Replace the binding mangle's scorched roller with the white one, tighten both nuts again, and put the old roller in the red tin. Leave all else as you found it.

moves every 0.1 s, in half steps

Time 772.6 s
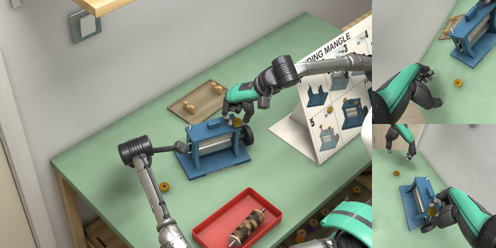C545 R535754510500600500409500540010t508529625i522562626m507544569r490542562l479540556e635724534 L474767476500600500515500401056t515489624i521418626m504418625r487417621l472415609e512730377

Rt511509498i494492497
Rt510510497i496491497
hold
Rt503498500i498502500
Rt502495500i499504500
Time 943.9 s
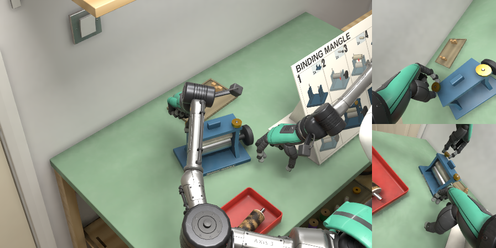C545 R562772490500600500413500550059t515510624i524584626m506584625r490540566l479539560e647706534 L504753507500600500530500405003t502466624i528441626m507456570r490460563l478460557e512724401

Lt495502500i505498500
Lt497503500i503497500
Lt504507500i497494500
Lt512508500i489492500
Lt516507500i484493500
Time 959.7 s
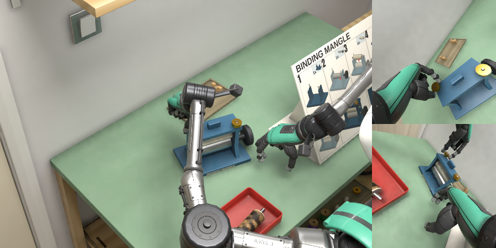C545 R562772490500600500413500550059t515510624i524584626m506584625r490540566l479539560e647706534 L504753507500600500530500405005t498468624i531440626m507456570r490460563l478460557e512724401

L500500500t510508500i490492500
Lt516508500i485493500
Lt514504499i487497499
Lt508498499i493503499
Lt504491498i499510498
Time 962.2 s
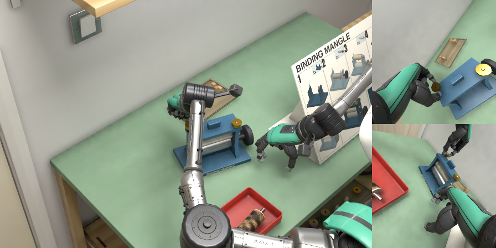C545 R562772490500600500413500550059t515510624i524584626m506584625r490540566l479539560e647706534 L504754507500600500530500405014t516474624i515433625m507456570r490460563l478460557e512724401

Lt500486498i501514498
Lt498488498i502513497
Lt497488497
Lt496488497i504513496
Lt496487497i505513496
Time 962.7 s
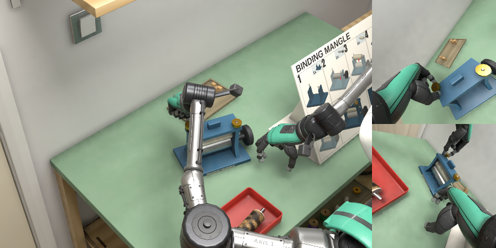C545 R562772490500600500413500550059t515510624i524584626m506584625r490540566l479539560e647706534 L504753507500600500530500405011t514472625i516436626m507456570r490460563l478460557e512724401

Lt495485497i505514496
Lt496484497i504514496
Lt498484498i503515496
Lt500484498i501515496
Li499514496
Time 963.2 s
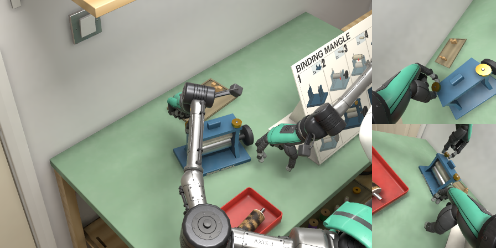C545 R562772490500600500413500550059t515510624i524584626m506584625r490540566l479539560e647706534 L504754507500600500530500405004t503467625i527440626m507456570r490460563l478460557e512724401

Lt496499500i503501500
Lt495502500i504498500
Lt497504500i502497500
Lt504507500i496494500
Lt512508500i489492500
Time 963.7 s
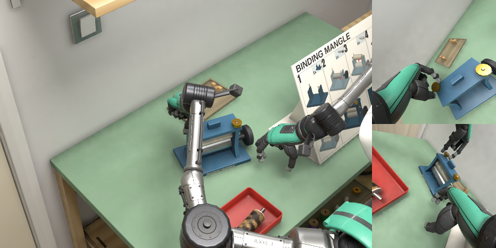C545 R562772490500600500413500550059t515510624i524584626m506584625r490540566l479539560e647706534 L504754507500600500530500405008t499469625i530438626m507456570r490460563l478460557e512724401

Lt517507500i485493500
Lt513503500i488497500
Lt507497499i494504499
Lt503489498i500511498
Lt501486497i502514497
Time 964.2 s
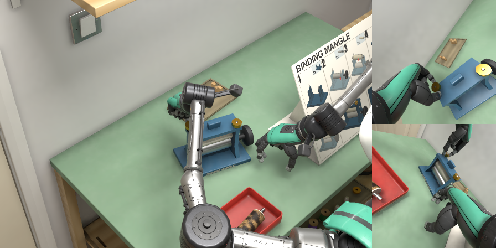C545 R562772490500600500413500550059t515510624i524584626m506584625r490540566l479539560e647706534 L504754507500600500530500405013t516473624i515434625m507456570r490460563l478460557e512724401

Lt498488497i502513497
Lt497488497
Lt497488497i503513497
Lt496487497i504513496
Lt496486497i505514496
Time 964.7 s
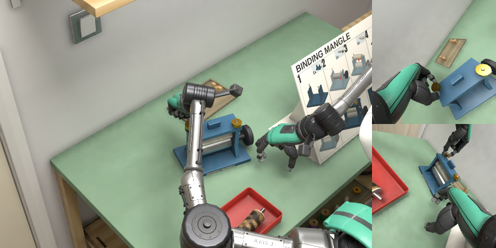C545 R562772490500600500413500550059t515510624i524584626m506584625r490540566l479539560e647706534 L504754507500600500530500405011t513472624i517435626m507456570r490460563l478460557e512724401

Lt496485497i505514496
Lt497484498i504515497
Lt499484498i502515496
Lt501484498i499514496
Lt496497500i502502500
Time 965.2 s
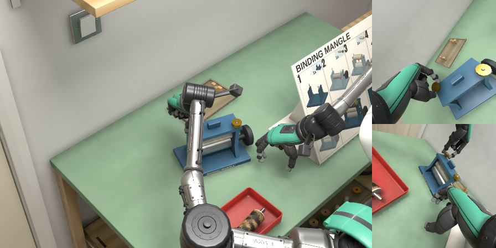C545 R562772490500600500413500550059t515510624i524584626m506584625r490540566l479539560e647706534 L504754507500600500530500405003t502466624i528440626m507456570r490460563l478460557e512724401

Lt495501500i504499500
Lt496502500i504498500
Lt501505500i499495500
Lt509508500i492492500
Lt515508500i485493500
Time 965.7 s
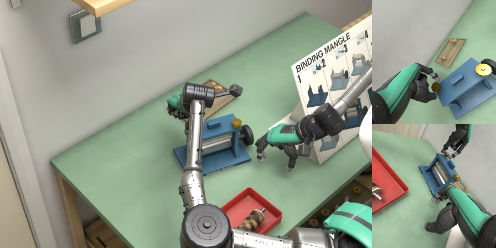C545 R562772490500600500413500550059t515510624i524584626m506584625r490540566l479539560e647706534 L504754507500600500530500405012t504472625i526434626m507456570r490460563l478460557e512724401

Lt515506500i486495500
Lt510500499i492502499
Lt504492498i498509498
Lt501486497i501514497
Lt498487498i502513498
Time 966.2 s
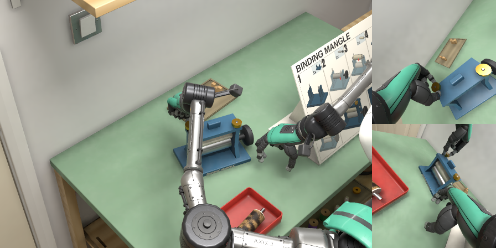C545 R562772490500600500413500550059t515510624i524584626m506584625r490540566l479539560e647706534 L504754507500600500530500405012t516472624i515435625m507456570r490460563l478460557e512724401

Li502512497
Lt498488498i503512497
Lt497487497i504513496
Lt496486497i505513496
Lt496485497i505514496
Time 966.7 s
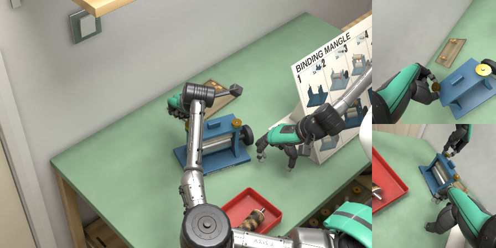C545 R562772490500600500413500550059t515510624i524584626m506584625r490540566l479539560e647706534 L504754507500600500530500405010t510471625i521436626m507456570r490460563l478460557e512724401

Lt497484497i504514496
Lt498484497i502515496
Lt500484498
Lt496497500i502503500
Lt496500500i503500500
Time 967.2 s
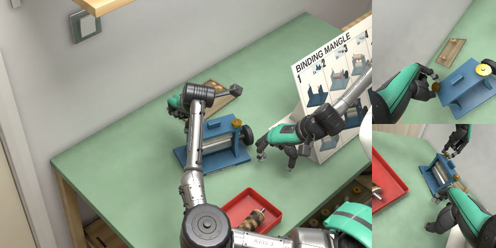C545 R562772490500600500413500550059t515510624i524584626m506584625r490540566l479539560e647706534 L504754507500600500530500405004t501467625i529440626m507456570r490460563l478460557e512724401

Lt496502500i505499500
Lt499503500i502497500
Lt506507500i495493500
Lt513508500i487492500
Lt516507500i484494500
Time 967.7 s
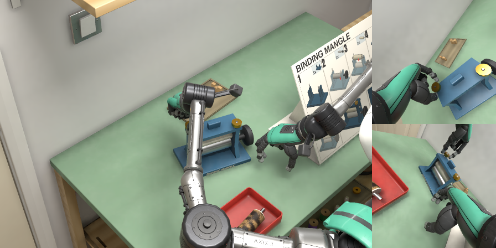C545 R562772490500600500413500550059t515510624i524584626m506584625r490540566l479539560e647706534 L504754507500600500530500405015t508474625i523432626m507456570r490460563l478460557e512724401

Lt512502500i489499500
Lt506495499i496506499
Lt502488498i501512498
Lt501486497i502514497
Lt498488497
Lt497488497
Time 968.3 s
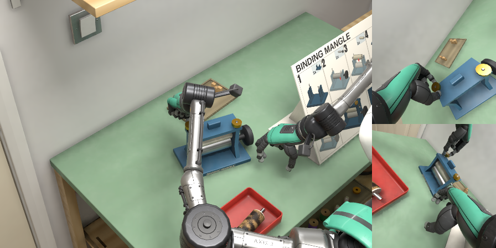C545 R562772490500600500413500550059t515510624i524584626m506584625r490540566l479539560e647706534 L504754507500600500530500405011t516472624i516435626m507456570r490460563l478460557e512724401

Lt496488497i503513496
Lt496487497i505513496
Lt495486497i505514496
Lt496485497i504514496
Lt498484498i503515497
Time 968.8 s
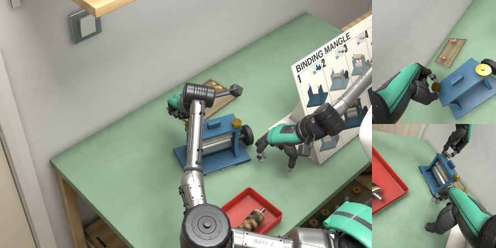C545 R562772490500600500413500550059t515510624i524584626m506584625r490540566l479539560e647706534 L504754507500600500530500405009t508470624i523437626m507456570r490460563l478460557e512724401

Lt499484498
Lt501484498i499514496
Lt496498500i503501499
Lt495502500i504499500
Lt497503500i503497500
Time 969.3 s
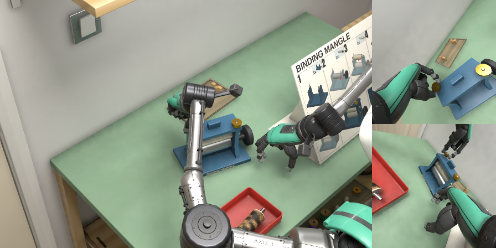C545 R562772490500600500413500550059t515510624i524584626m506584625r490540566l479539560e647706534 L504754507500600500530500405004t499467625i530440626m507456570r490460563l478460557e512724401

Lt503506500i498494500
Lt510508500i490492500
Lt516508500i485493500
Lt514504500i487497500
Lt509498499i494503499
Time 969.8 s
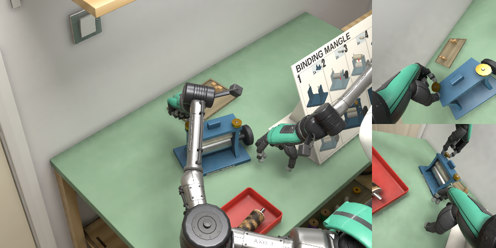C545 R562772490500600500413500550059t515510624i524584626m506584625r490540566l479539560e647706534 L504754507500600500530500405017t513476625i517431626m507456570r490460563l478460557e512724401

Lt503490498i499510498
Lt501486497i501514497
Lt498488497i502513497
Lt498488497
Lt497488498i503513497
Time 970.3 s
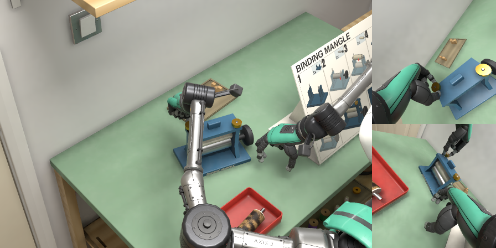C545 R562772490500600500413500550059t515510624i524584626m506584625r490540566l479539560e647706534 L504754507500600500530500405011t515472624i516435625m507456570r490460563l478460557e512724401

Lt496487498i503513497
Lt496486497i505513496
Lt496485497i505514496
Lt497484497i504515496
Lt499484498
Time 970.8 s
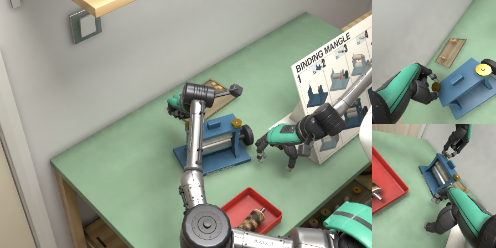C545 R562772490500600500413500550059t515510624i524584626m506584625r490540566l479539560e647706534 L504754507500600500530500405008t506470625i525438626m507456570r490460563l478460557e512724401

Lt501484498i500515496
Lt496497500i503503500
Lt495500500i504500500
Lt496502500i504498500
Lt500504500i500496500
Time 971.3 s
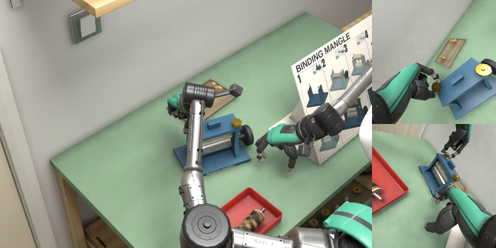C545 R562772490500600500413500550059t515510624i524584626m506584625r490540566l479539560e647706534 L504754507500600500530500405005t499467625i531440626m507456570r490460563l478460557e512724401

Lt507507500i493493500
Lt514508500i486492500
Lt516506500i485494500
Lt511501499i491500499
Lt505493499i497507499
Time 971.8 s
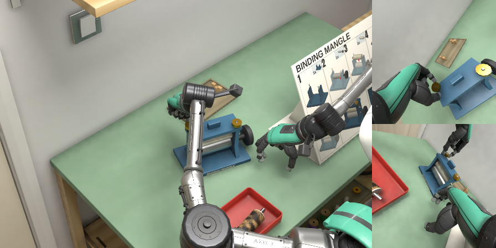C545 R562772490500600500413500550059t515510624i524584626m506584625r490540566l479539560e647706534 L504754507500600500530500405017t515475625i515431626m507456570r490460563l478460557e512724401

Lt501487498i501513498
Lt501487497i502514497
Lt498488497
Lt497488497
Lt496488497i503513497
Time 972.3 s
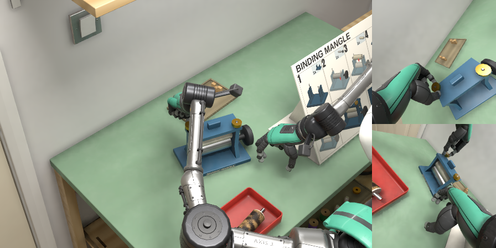C545 R562772490500600500413500550059t515510624i524584626m506584625r490540566l479539560e647706534 L504754507500600500530500405011t515472625i516435626m507456570r490460563l478460557e512724401

Lt496487497i505513496
Lt495486497i505514496
Lt496484497i505514496
Lt498484498i503515497
Lt500484498
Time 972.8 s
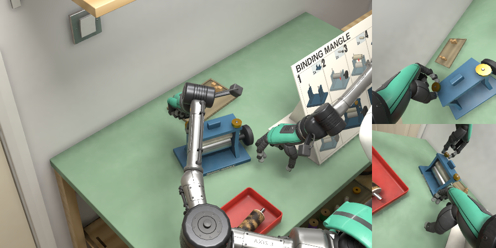C545 R562772490500600500413500550059t515510624i524584626m506584625r490540566l479539560e647706534 L504753507500600500530500405006t504468625i527439626m507456570r490460563l478460557e512724401

Lt502485498i498514496
Lt496499500i503501500
Lt495502500i505499500
Lt497503500i503497500
Lt503506500i496493500
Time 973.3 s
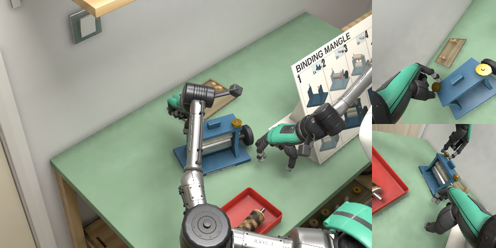C545 R562772490500600500413500550059t515510624i524584626m506584625r490540566l479539560e647706534 L504754507500600500530500405006t498468625i532439626m507456570r490460563l478460557e512724401

Lt512508500i489492500
Lt516507500i484493500
Lt513503499i488498499
Lt507497499i494504499
Lt503490498i500511498
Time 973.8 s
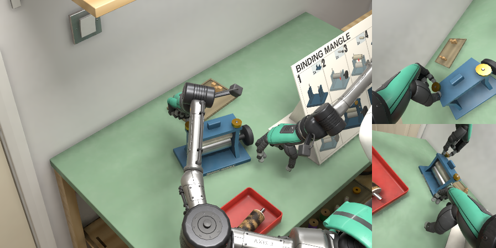C545 R562772490500600500413500550059t515510624i524584626m506584625r490540566l479539560e647706534 L504754507500600500530500405014t516473624i515433625m507456570r490460563l478460557e512724401

Lt501486497i502514497
Lt498488497i502513497
L502500499
Lt497488498i503513497
Lt496487497i504513496
Lt496486497i505514496
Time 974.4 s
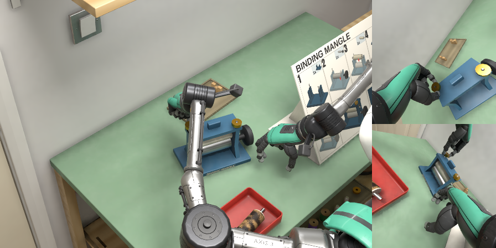C545 R562772490500600500413500550059t515510624i524584626m506584625r490540566l479539560e647706534 L504754507500600500530500405011t511471624i518435626m507456570r490460563l478460557e512724401

Lt496485497i505514496
Lt498484498i504515496
Lt499484498i502515496
Lt501485498i499515496
Lt497498500i503502500
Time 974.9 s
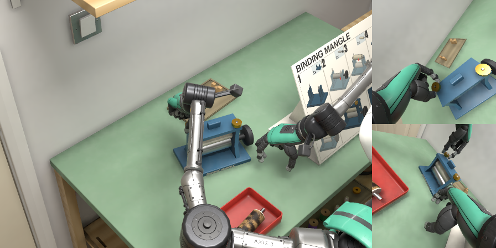C545 R562772490500600500413500550059t515510624i524584626m506584625r490540566l479539560e647706534 L504754507500600500530500405003t502466624i528441626m507456570r490460563l478460557e512724401

Lt495501500i504499500
Lt496502500i504498500
L500500500t501505500i499495500
Lt509508500i492492500
Lt515508500i485492500
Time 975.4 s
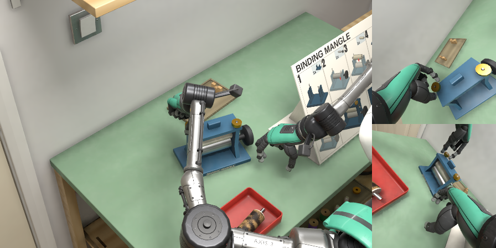C545 R562772490500600500413500550059t515510624i524584626m506584625r490540566l479539560e647706534 L504754507500600500530500405013t504472625i526434626m507456570r490460563l478460557e512724401

Lt516506500i486495500
Lt510499499i492502499
Lt504492499i498509499
Lt501486498i501514498
Lt498487497i502514497
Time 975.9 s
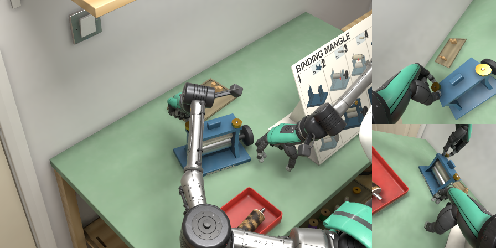C545 R562772490500600500413500550059t515510624i524584626m506584625r490540566l479539560e647706534 L504754507500600500530500405012t516472624i515435626m507456570r490460563l478460557e512724401

Lt498488497
Lt497488497i503513496
Lt497488497i504513496
Lt496486497i505513496
Lt496485497i505514496
Lt496484497i503514496
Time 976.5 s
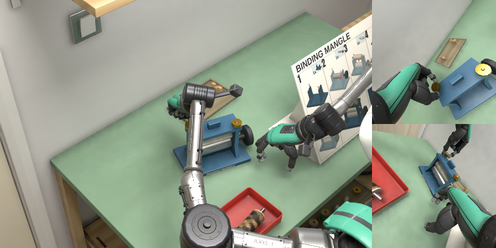C545 R562772490500600500413500550059t515510624i524584626m506584625r490540566l479539560e647706534 L504754507500600500530500405010t509471624i522436626m507456570r490460563l478460557e512724401

Lt498484498i501515497
Lt501484498i500515496
Lt496497500i503504500
Lt496500500i504500500
Lt495502500i504498500
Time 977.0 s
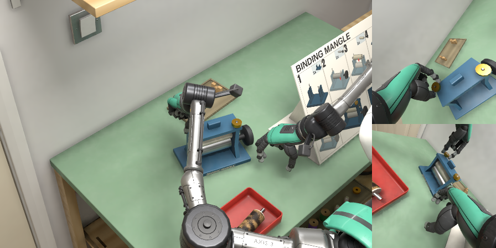C545 R562772490500600500413500550059t515510624i524584626m506584625r490540566l479539560e647706534 L504754507500600500530500405004t500467624i530440626m507456570r490460563l478460557e512724401

Lt499503500i501496500
Lt506507500i495493500
Lt513508500i487492500
Lt516507500i484494500
Lt512502499i489499499
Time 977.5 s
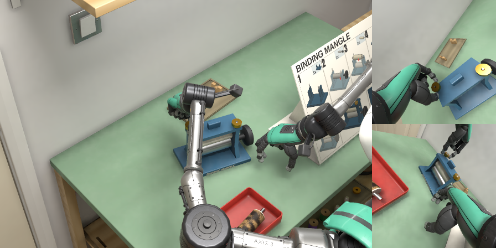C545 R562772490500600500413500550059t515510624i524584626m506584625r490540566l479539560e647706534 L504754507500600500530500405017t510475625i519431626m507456570r490460563l478460557e512724401

Lt506495499i496506499
Lt502488498i501512498
Lt501486497i502514497
Lt498488498i502513497
hold
Lt497488497i504513496
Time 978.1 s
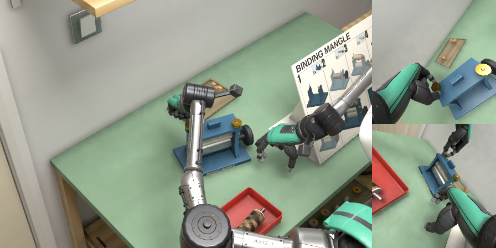C545 R562772490500600500413500550059t515510624i524584626m506584625r490540566l479539560e647706534 L504754507500600500530500405011t515472625i515435626m507456570r490460563l478460557e512724401

Lt496487497i505513496
Lt495486497i505514496
Lt496485497i504514496
Lt498484497i503515496
Lt500484498i501515496
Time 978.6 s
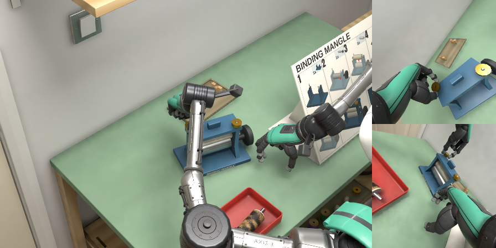C545 R562772490500600500413500550059t515510624i524584626m506584625r490540566l479539560e647706534 L504754507500600500530500405007t505469624i526438626m507456570r490460563l478460557e512724401

Lt502485498
Lt496498500i502501500
Lt495501500i504498500
Lt496503500i503497500
Lt502506500i498495500
